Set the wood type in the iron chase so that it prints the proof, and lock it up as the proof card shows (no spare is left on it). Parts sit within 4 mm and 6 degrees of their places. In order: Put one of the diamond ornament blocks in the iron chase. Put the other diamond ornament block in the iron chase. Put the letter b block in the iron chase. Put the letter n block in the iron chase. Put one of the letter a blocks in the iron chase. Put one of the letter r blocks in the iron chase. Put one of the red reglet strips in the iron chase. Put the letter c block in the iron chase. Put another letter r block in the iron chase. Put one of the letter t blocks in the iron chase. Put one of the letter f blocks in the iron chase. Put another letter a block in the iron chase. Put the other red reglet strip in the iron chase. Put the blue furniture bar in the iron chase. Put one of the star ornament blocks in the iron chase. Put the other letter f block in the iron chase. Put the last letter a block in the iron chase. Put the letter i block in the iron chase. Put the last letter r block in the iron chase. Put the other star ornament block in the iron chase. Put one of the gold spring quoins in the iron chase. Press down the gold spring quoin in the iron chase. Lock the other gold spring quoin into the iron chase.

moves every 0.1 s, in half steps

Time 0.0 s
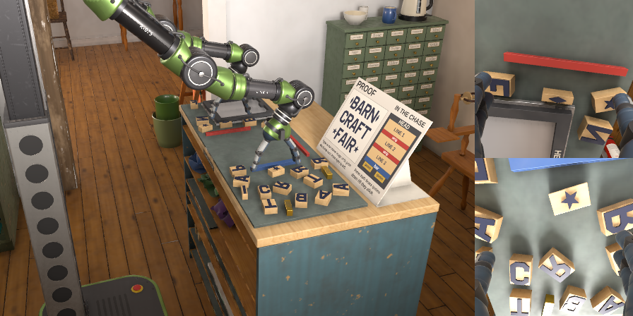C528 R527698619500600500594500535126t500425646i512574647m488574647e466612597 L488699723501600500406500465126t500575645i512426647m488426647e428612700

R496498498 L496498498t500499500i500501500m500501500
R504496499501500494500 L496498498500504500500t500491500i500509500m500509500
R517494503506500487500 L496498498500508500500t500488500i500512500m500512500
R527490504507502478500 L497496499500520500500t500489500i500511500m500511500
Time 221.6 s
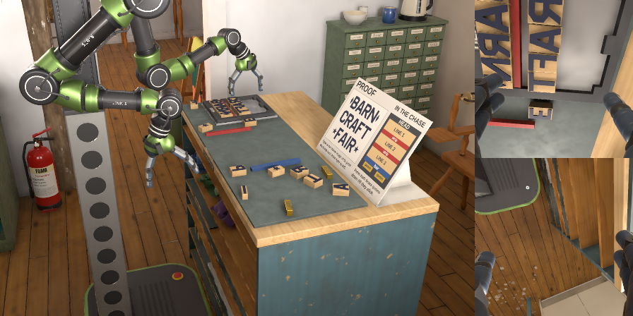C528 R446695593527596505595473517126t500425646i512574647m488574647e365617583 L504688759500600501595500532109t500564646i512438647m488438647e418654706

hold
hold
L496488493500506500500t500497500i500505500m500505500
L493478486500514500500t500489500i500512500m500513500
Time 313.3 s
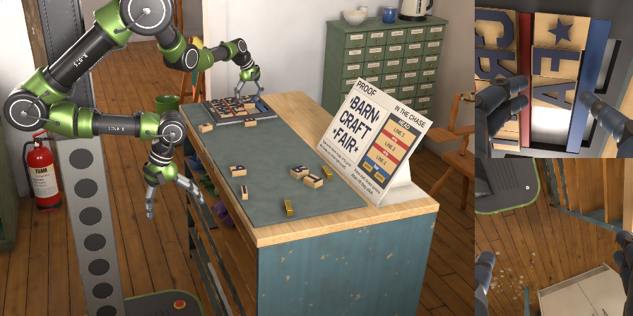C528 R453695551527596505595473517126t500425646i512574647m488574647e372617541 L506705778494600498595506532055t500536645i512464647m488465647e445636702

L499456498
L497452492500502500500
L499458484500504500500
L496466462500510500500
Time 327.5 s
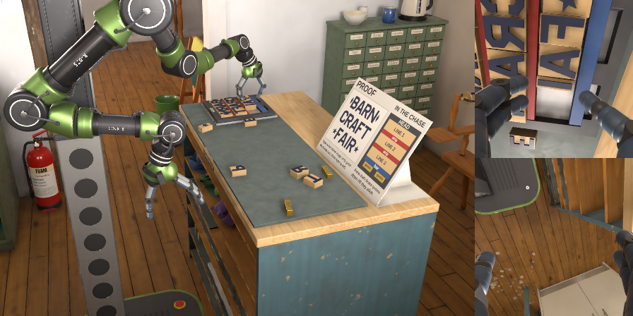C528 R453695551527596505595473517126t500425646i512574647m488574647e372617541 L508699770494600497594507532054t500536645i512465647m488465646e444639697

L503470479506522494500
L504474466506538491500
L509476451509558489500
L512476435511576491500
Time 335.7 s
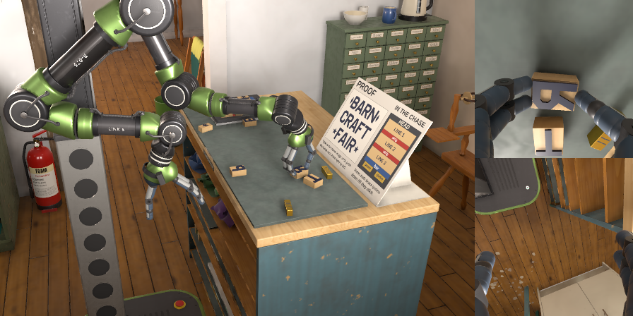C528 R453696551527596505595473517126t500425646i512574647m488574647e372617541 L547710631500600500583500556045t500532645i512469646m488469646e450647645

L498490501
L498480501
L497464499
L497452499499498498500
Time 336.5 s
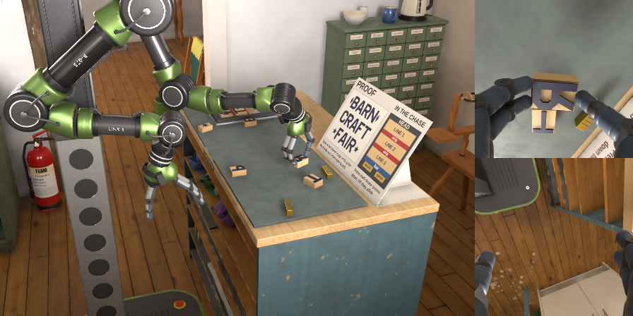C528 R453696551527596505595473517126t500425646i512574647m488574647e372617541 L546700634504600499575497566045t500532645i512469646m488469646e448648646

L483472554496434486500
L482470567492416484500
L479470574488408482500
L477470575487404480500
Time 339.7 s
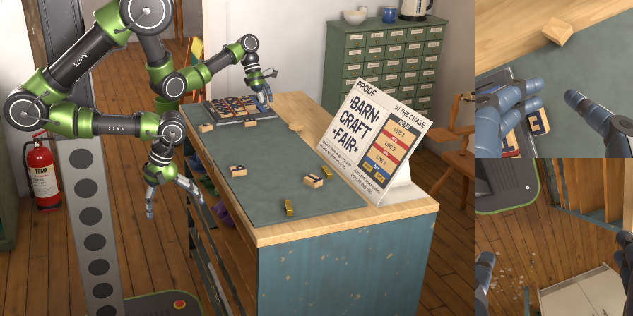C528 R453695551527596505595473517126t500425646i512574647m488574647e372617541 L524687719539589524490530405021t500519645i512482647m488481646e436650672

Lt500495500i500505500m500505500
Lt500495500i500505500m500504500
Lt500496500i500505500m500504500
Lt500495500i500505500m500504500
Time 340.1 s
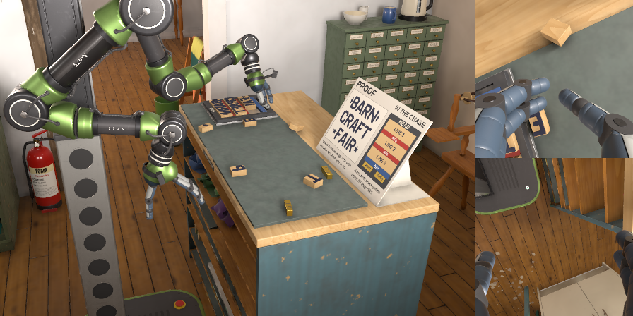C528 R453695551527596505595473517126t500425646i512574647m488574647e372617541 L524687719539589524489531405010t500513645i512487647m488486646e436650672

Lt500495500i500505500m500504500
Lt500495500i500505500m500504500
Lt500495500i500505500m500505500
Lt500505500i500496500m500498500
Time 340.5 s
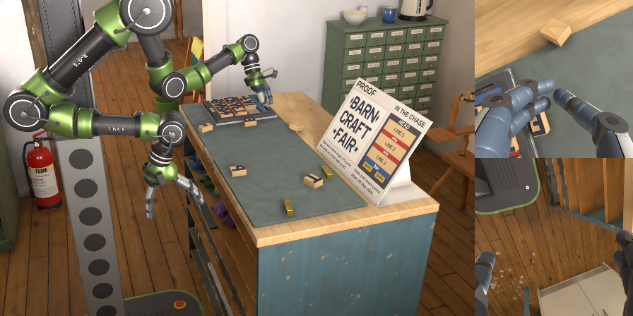C528 R453695551527596505595473517126t500425646i512574647m488574647e372617541 L524687719539589524489531405000t500507645i512493647m488491646e436650672

L499492496499498498500t500515500i500486500m500488500
L502486492497494499500t500523500i500478500m500479500
L503484483492488503500t500526500i500476500m500475500
L507486474487482506500t500527500i500472500m500473500
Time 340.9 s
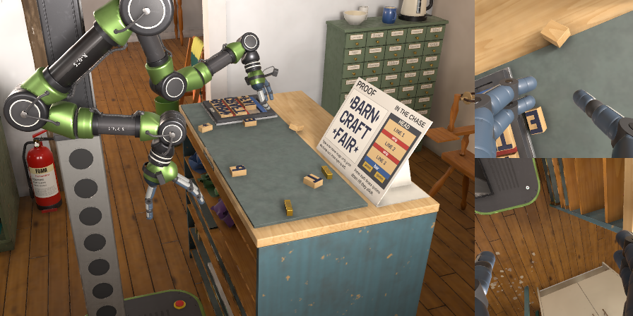C528 R453695551527596505595473517126t500425646i512574647m488574647e372617541 L524685717538590524493528404048t500534646i512470647m488468647e436650672

L511492462478474514500t500527500i500472500m500472500
L515496454471466521500t500526500i500472500m500473500
L518500450467460529500i500481499
L518502447465458535500
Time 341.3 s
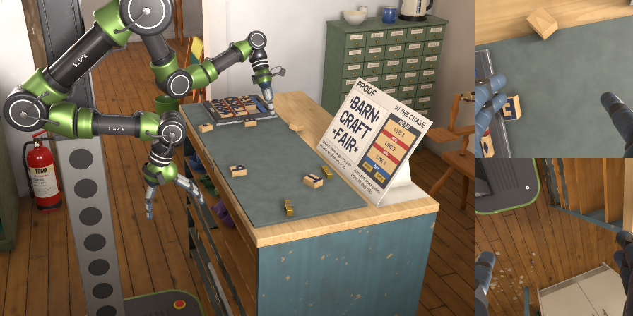C528 R453695551527596505595473517126t500425646i512574647m488574647e372617541 L527685709522597514511512401106t500562646i512439647m488439647e441649673

L516504451468462535500
L514506460475468531500
L510510472482476524500
L507512481488484515500
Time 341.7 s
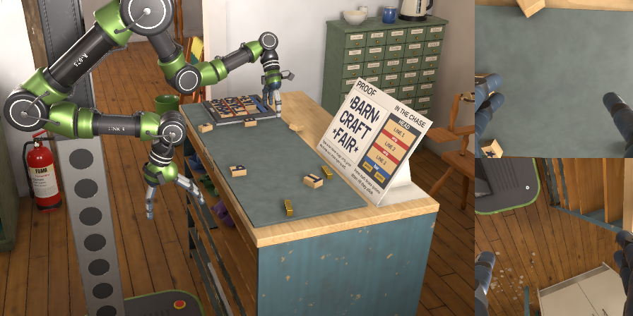C528 R453695551527596505595473517126t500425646i512574647m488574647e372617541 L529686703503600503527502404109t500564646i512437646m488438647e448646676

L502510489
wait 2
L499500498500500500500
hold
L499498498
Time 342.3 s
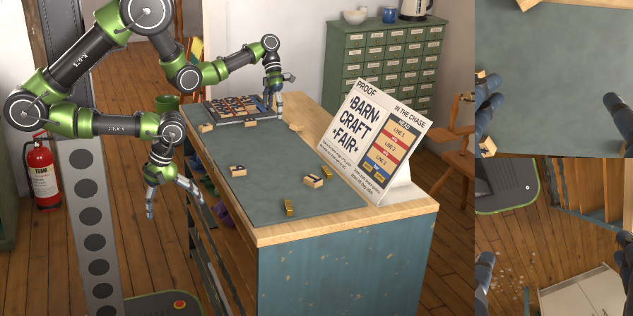C528 R453695551527596505595473517126t500425646i512574647m488574647e372617541 L529688702500600501530500404109t500564646i512437646m488438647e450645676

L499494498501500497500t500494499i500508500m500507499
L498486501503500493500t500489499i500513500m500511499
L499480503506500487500t500489500i500512500m500511500
L502476506506500480500t500488500i500512500m500512500
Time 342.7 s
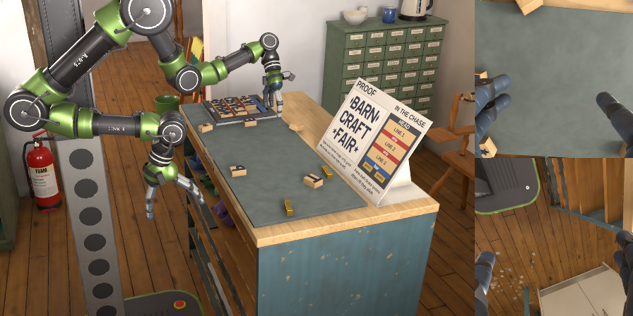C528 R453695551527596505595473517126t500425646i512574647m488574647e372617541 L529686702504600502530501405090t500554645i512448646m488447646e448646676

L505476508505500478500t500496500i500503500m500504500
L508478512503500476500t500498500i500502500m500502500
L510482515503500476500t500498500i500502500m500502500
L511484517504500473500t500493500i500506500m500505500
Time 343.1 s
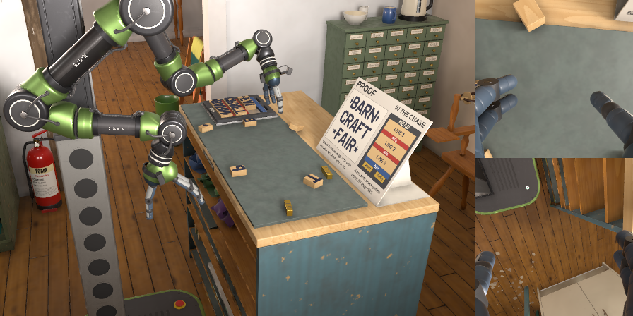C528 R453695551527596505595473517126t500425646i512574647m488574647e372617541 L531682704517598504530499404079t500549645i512453646m488453646e445647675

L512484518506504472500t500499500i500501500m500501500
L512486518507512471500t500495500i500505500m500505500
L512488518515524471500t500500501i500500501m500501500
L511492517522538471500t500499500i500499500
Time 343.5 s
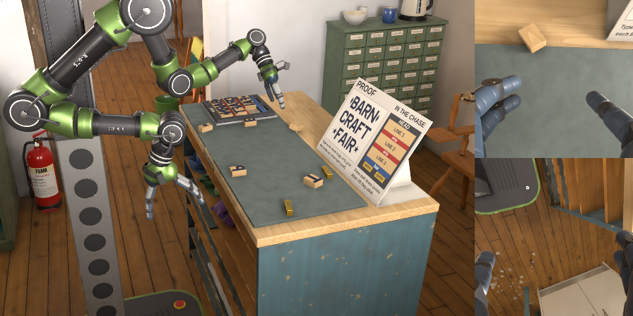C528 R453695551527596505595473517126t500425646i512574647m488574647e372617541 L533680707532595506526498403071t500544646i512457646m488457646e441648674

L511496517535556472500t500501500i500499500
L511498517546576475500
L513498516557588477500
L513498516564592482500
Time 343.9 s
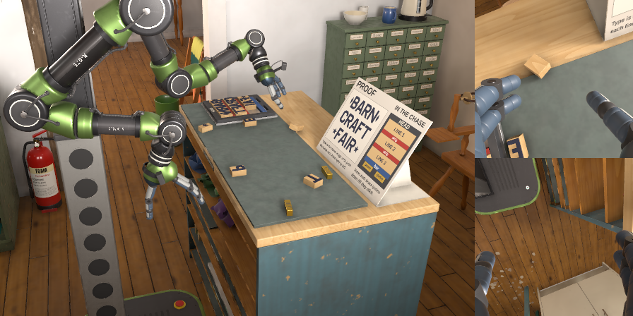C528 R453695551527596505595473517126t500425646i512574647m488574647e372617541 L536679711552585512486522403071t500545646i512456647m488457646e441649674

L513500516568592487500
L514504517564592496500
L515506516564592506500
L517508518563590511500
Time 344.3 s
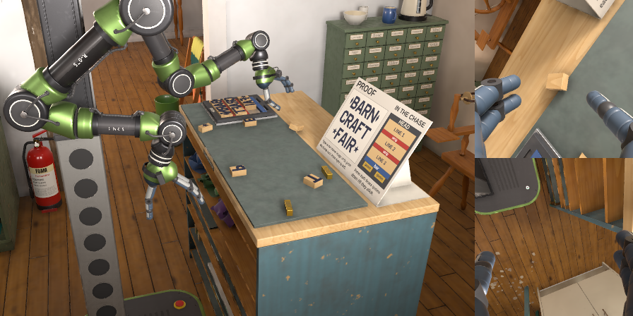C528 R453695551527596505595473517126t500425646i512574647m488574647e372617541 L539680714562577511443555439071t500545646i512456647m488457646e443648674

L518510517562590514500
L517512518559590516500
L515512516553590523500
L515516516546592527500
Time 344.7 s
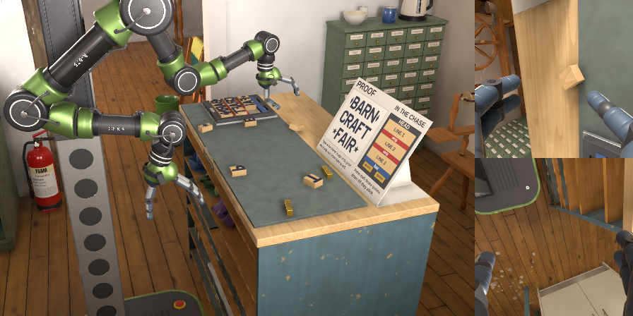C528 R453695551527596505595473517126t500425646i512574647m488574647e372617541 L542682717560580505420560498071t500545646i512456647m488457646e449646674

L517516518541594530500
L518518520537596531500
L516518521532598527500
L518520520525600524500
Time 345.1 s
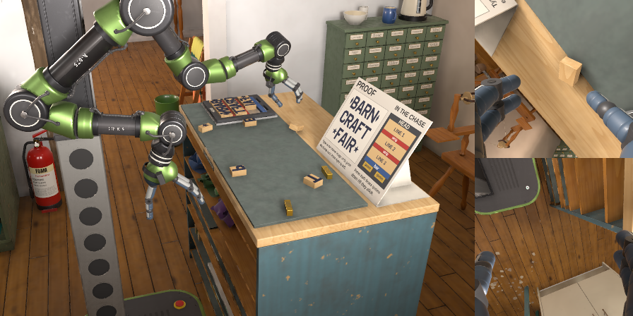C528 R453695551527596505595473517126t500425646i512574647m488574647e372617541 L545686720545589494427541554071t500545646i512456647m488457646e456642676

L516522521523602521500
L516524521519602514500
L516528521517604508500
L516532521514604503500
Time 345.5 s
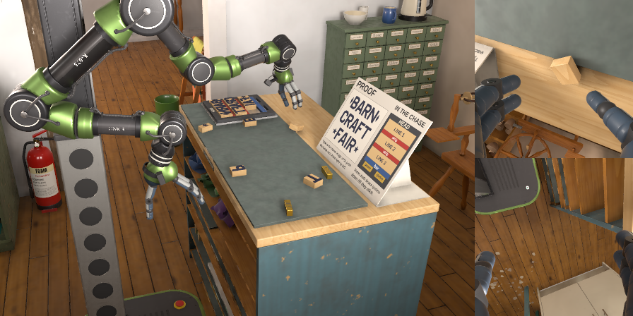C528 R453695551527596505595473517126t500425646i512574647m488574647e372617541 L548690724529594482469527591071t500545646i512456647m488457646e460639679

L516534521509604499500
L519536521506604494500
L518536520502596492500
L517534518499584491500
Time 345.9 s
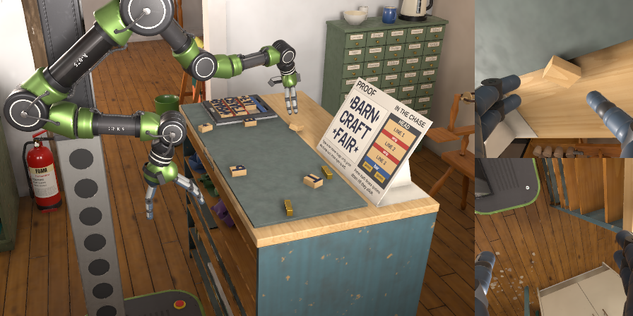C528 R453695551527596505595473517126t500425646i512574647m488574647e372617541 L551697727515595472528524593071t500545646i512456647m488457646e463636684

L512530514496564493500
L507528510494546499500
L503522505494528502500
L500514500
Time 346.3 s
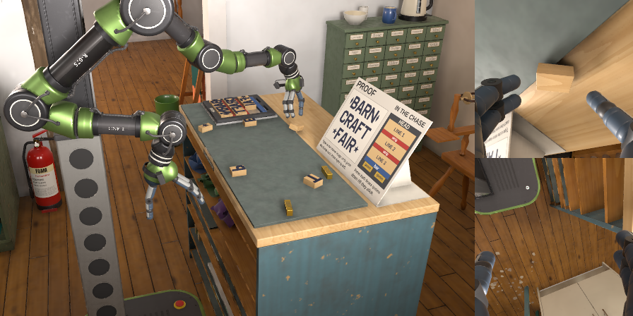C528 R453695551527596505595473517126t500425646i512574647m488574647e372617541 L553702729506594465556526579071t500545646i512456647m488457646e467630689

hold
hold
hold
hold
hold
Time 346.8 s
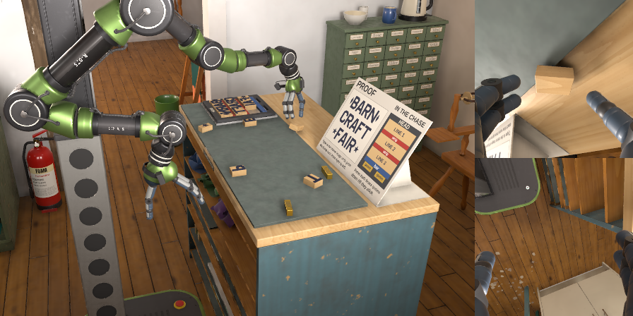C528 R453695551527596505595473517126t500425646i512574647m488574647e372617541 L553703729505593464557527577071t500545646i512456647m488457646e468629690

L499496498
L499496496
hold
hold
hold
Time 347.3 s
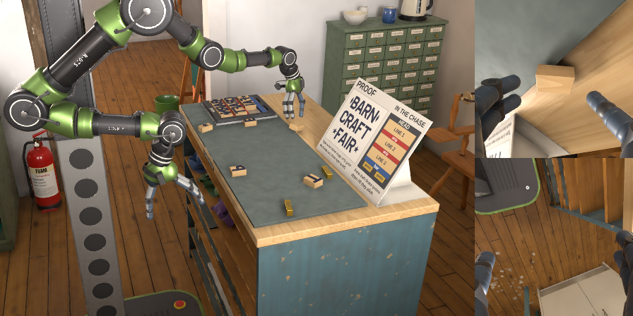C528 R453695551527596505595473517126t500425646i512574647m488574647e372617541 L553703729505593464557527577071t500545646i512456647m488457646e468629690

L499514491506498501500t500497500i500503500m500504500
L498532487508494502500t500498500i500502500m500502500
L498542482t500494500i500505500m500505500
L498542482504498502500t500499500i500501500m500501500
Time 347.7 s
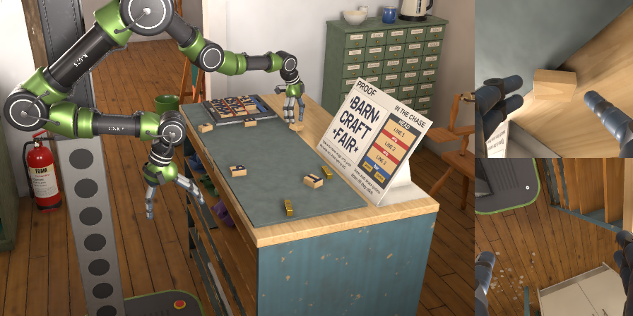C528 R453695551527596505595473517126t500425646i512574647m488574647e372617541 L553708727505594468555525580064t500541646i512459647m488460646e468630688

L498534487t500495499i500504500m500505500
L501526490t500500499i500501500m500500501
L498516494t500501500m500499500
L498508497t500502500m500499500
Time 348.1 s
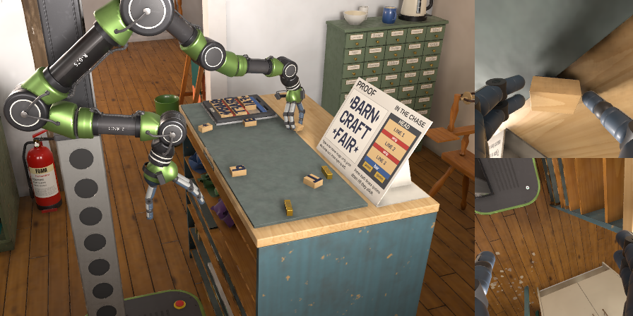C528 R453695551527596505595473517126t500425646i512574647m488574647e372617541 L553713726504595468555525580063t500540645i512461647m488461647e470629688

hold
L499500498
hold
Lt500500501
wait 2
Lt500495500i500505500m500505500
hold
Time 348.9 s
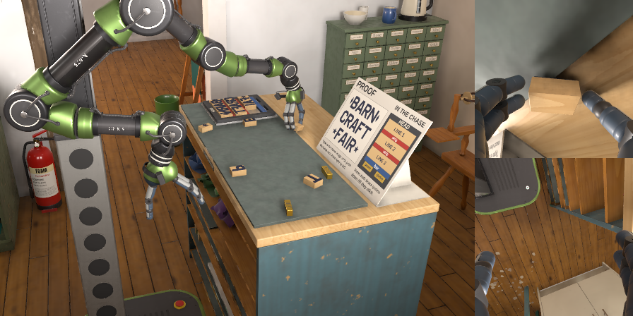C528 R453695551527596505595473517126t500425646i512574647m488574647e372617541 L553713726504595468555524580061t500539646i512462647m488462647e470629688

Lt500495500i500505500m500505500
Lt500495500i500505500m500505500
Lt500495500i500505500m500505500
Lt500495500i500505500m500505500
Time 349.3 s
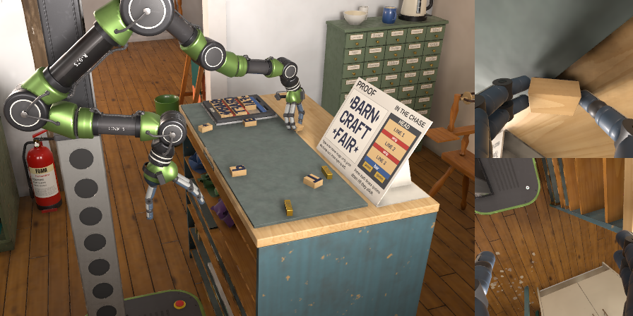C528 R453695551527596505595473517126t500425646i512574647m488574647e372617541 L553713726504595468555525580048t500533646i512468647m488468647e470629688

Lt500499500i500501500m500501500
Lt500494498i500504499m500504499
Lt500488497i500509498m500509498
Lt500483495i500513497m500512497
L499492498t500485496
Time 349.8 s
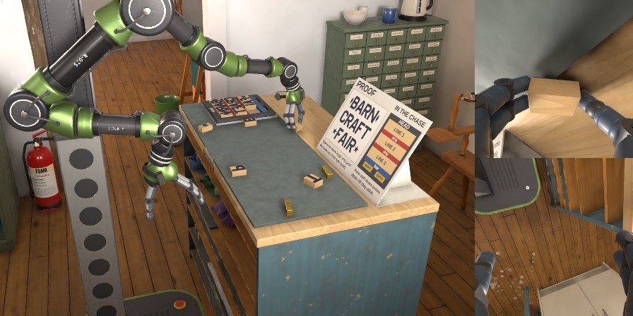C528 R453695551527596505595473517126t500425646i512574647m488574647e372617541 L553713726504595468555525580045t500531645i512469647m488469647e470629688

L496484498t500485496i500513497m500513497
L496468498
L499450498
L501444497500496500500
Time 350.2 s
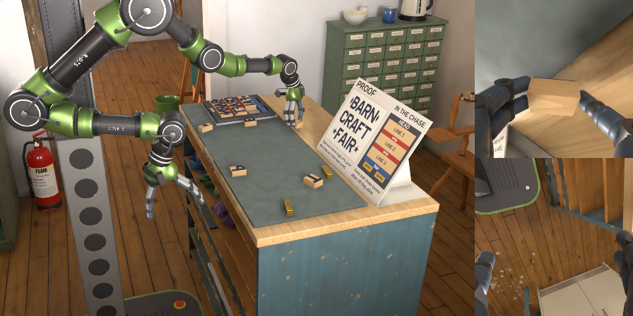C528 R453695551527596505595473517126t500425646i512574647m488574647e372617541 L553709726504595468555524580045t500531645i512469647m488469646e468631687

L498454494503490501500
L496466491504478502500
L491474487505464504500
L488478482507446507500
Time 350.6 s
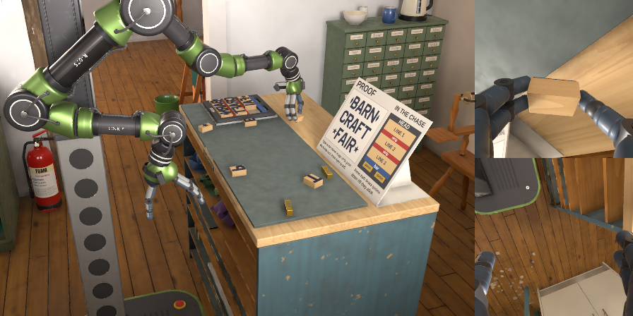C528 R453695551527596505595473517126t500425646i512574647m488574647e372617541 L552702724507595470546523586045t500531645i512469647m488469646e465634684

L483478478509428506500
L482478473509414506500
L481478474508408504500
L482482473507406503500
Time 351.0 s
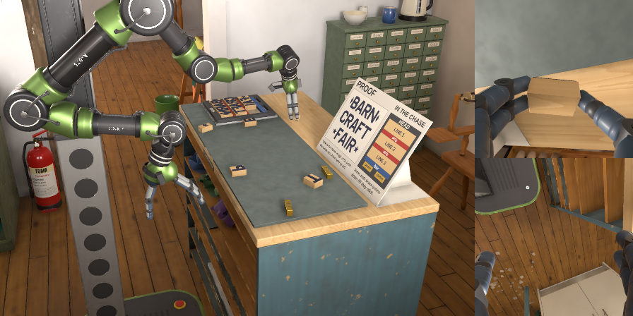C528 R453695551527596505595473517126t500425646i512574647m488574647e372617541 L550699721515597480502520598045t500531645i512469647m488469646e463638678

L482486473504404499500
L482490473502404496500
L482492473500404493500
L481496474496406491500
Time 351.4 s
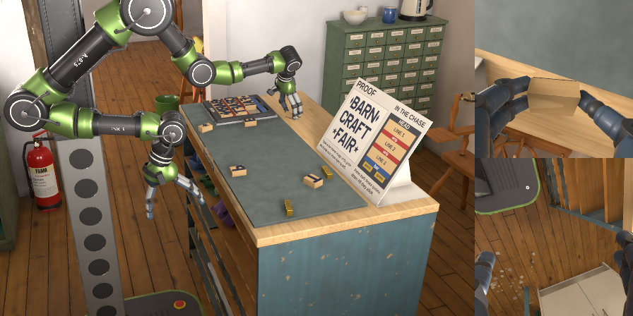C528 R453696551526596505595473517126t500425646i512574647m488574647e372617541 L547697717525597493449519584045t500531645i512469647m488469646e462639674

L481498472494406487500
L481500472492408484500
L480500473490408481500
L480498473486408478500
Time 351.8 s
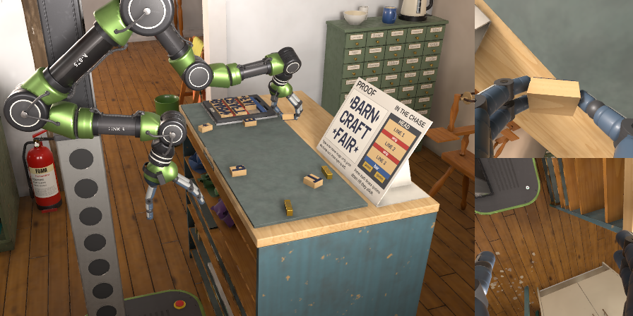C528 R453696551526596505595473517126t500425646i512574647m488574647e372617541 L545697712535594506415529544045t500531645i512469647m488469646e459641672

L480498473484410475500
L482498473482412473500
L482500473480412470500
L482500473478414467500
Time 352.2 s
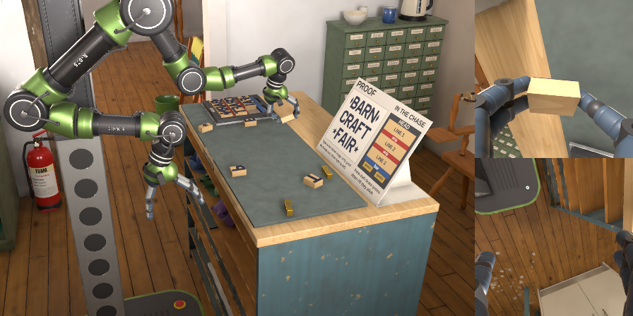C528 R453695551526596505595473517126t500425646i512574647m488574647e372617541 L542697708543589517411545493045t500531645i512469647m488469646e453645670

L481500474476414463500
L481500474474418460500
L481500474471420457500
L481500472470422455500
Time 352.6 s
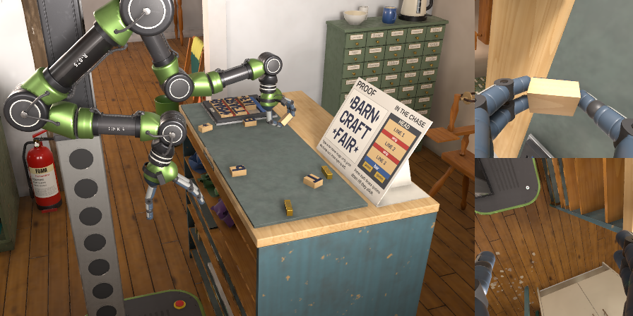C528 R453695551526596505595473517126t500425646i512574647m488574647e372618541 L540697704551581529438558447045t500531645i512469647m488469646e442650666

L481502472466422453500
L481504472465426451500
L482506473465428447500
L482508473464430445500
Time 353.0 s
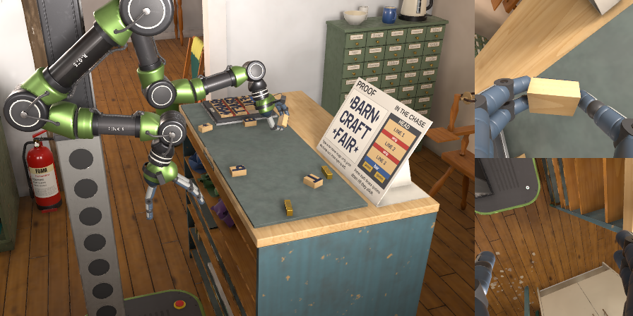C528 R453695551527596505595473517126t500425646i512574647m488574647e372618541 L537698699558572538486555418045t500531645i512469647m488469646e427653661

L482512473462434442500
L482516473460436440500
L482520473461440437500
L484522475463446440500
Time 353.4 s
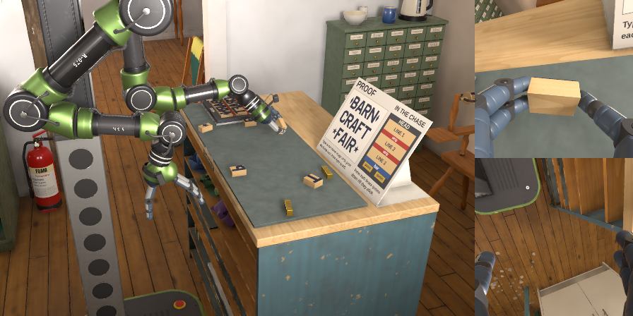C528 R453695551527596505595473517126t500425646i512574647m488574647e372618541 L535700695564561547535531412045t500531645i512469647m488469646e412655655

L484522479468454447500
L486522485474466457500
L490522492483476470500
L492520496491486482500
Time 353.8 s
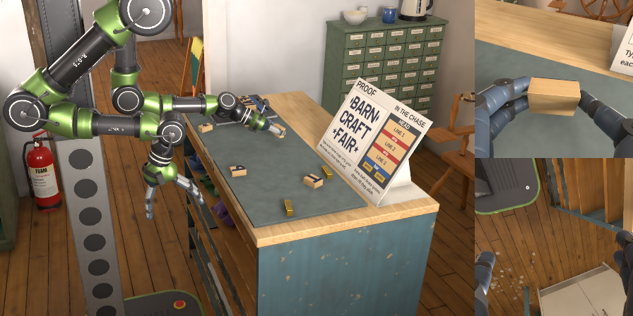C528 R453695551527596505595473517126t500425646i512574647m488574647e372617541 L532703692568552552559504420045t500531645i512469647m488469646e404654653

L496512498
hold
hold
L500500500
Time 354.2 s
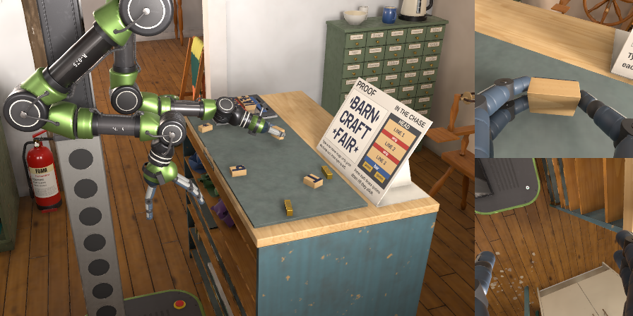C528 R453695551527596505595473517126t500425646i512574647m488574647e372617541 L532705692568550553562500421045t500531645i512469647m488469646e403654653

hold
hold
hold
L500500500
L501502502
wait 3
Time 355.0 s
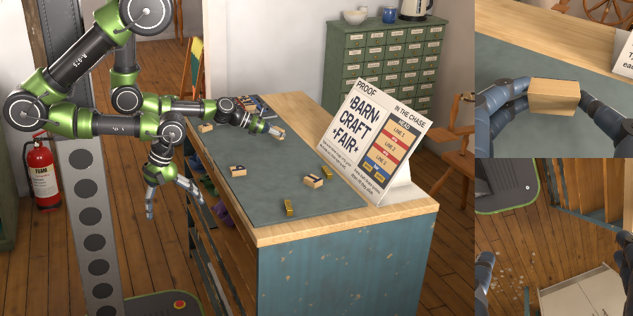C528 R453695551527596505595473517126t500425646i512574647m488574647e372617541 L532705692568550553562500421045t500531645i512469647m488469646e404654653

L488504496500498500500
L476512492500496500500
L466516489
L469518489
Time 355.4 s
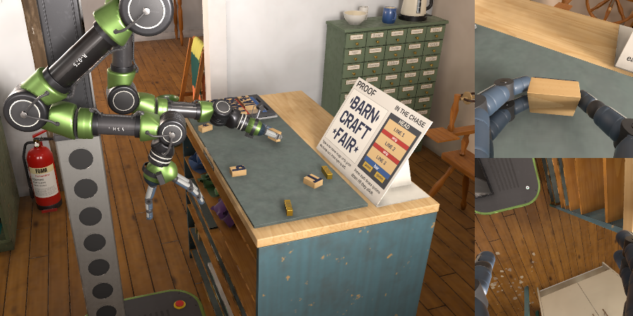C528 R453695551527596505595473517126t500425646i512574647m488574647e372617541 L528707691567550554563500422045t500531645i512469647m488469646e401654652

L480514492
L489512495
hold
hold
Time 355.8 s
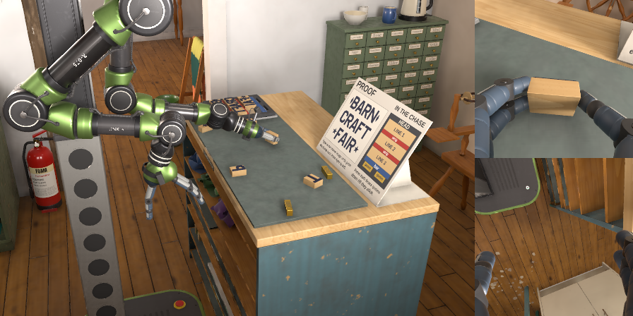C528 R453695551527596505595473517126t500425646i512574647m488574647e372617541 L526709690567550554563500422045t500531645i512469647m488469646e399653652

Lt500486497i500514497
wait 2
L500500500
L500502500502500499500
L502504499
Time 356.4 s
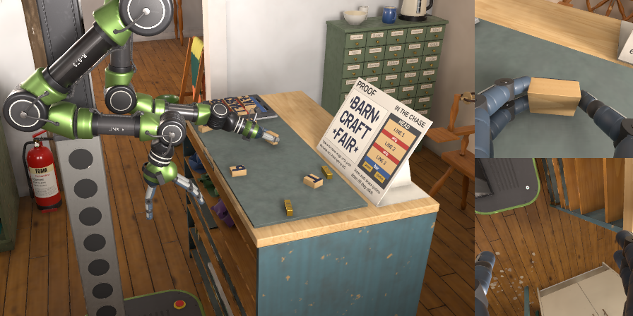C528 R453695551527596505595473517126t500425646i512574647m488574647e372617541 L526709690567550555563500422045t500531645i512469647m488469646e399653652

L502506499
L502506499
L500506500
L498506501
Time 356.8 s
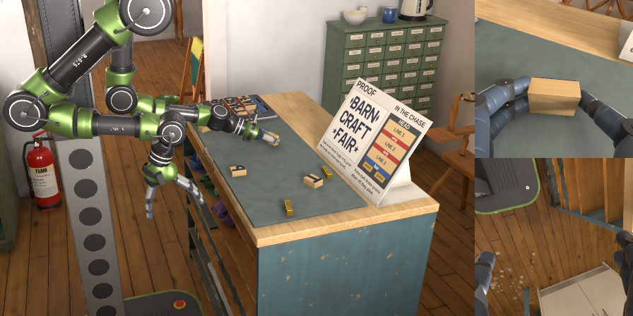C528 R453695551527596505595473517126t500425646i512574647m488574647e372617541 L527710690568549555563500422045t500531645i512469647m488469646e400653652

hold
hold
L500502500
hold
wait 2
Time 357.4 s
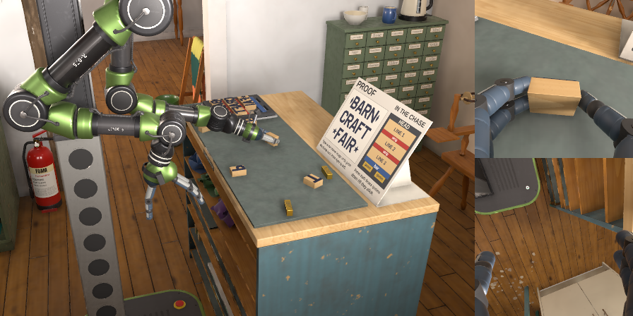C528 R453695551527596505595473517126t500425646i512574647m488574647e372617541 L526711690567549555563500422045t500531645i512469647m488469646e400653652

Lt500493499i500507499m500507499
Lt500501500i500501500m500501500
Lt500501500i500498500m500498500
Lt500502500i500497500m500497500
Lt500503500i500496500m500496500
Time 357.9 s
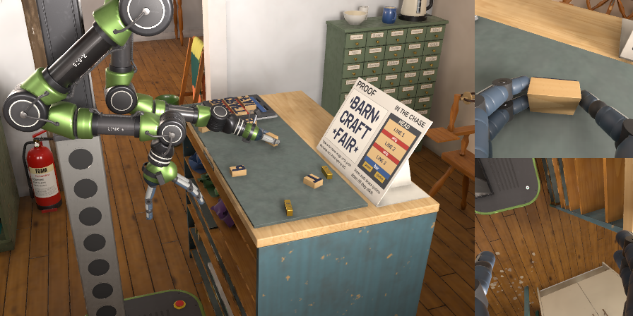C528 R453695551527596505595473517126t500425646i512574647m488574647e372617541 L526711690567549555563500422050t500533645i512467647m488467647e400653652

Lt500508500i500492500m500493500
Lt500509500i500492500m500492500
hold
hold
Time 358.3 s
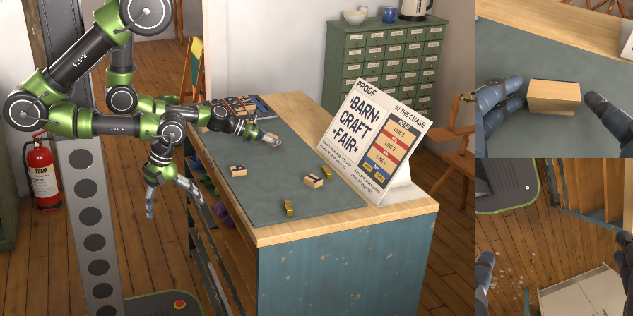C528 R453695551527596505595473517126t500425646i512574647m488574647e372617541 L527711690567549555563500422067t500542645i512459647m488459647e400653652

hold
L502498499497500502500
L502498499494500506500
L503494498487500516500
L503494501477500527500
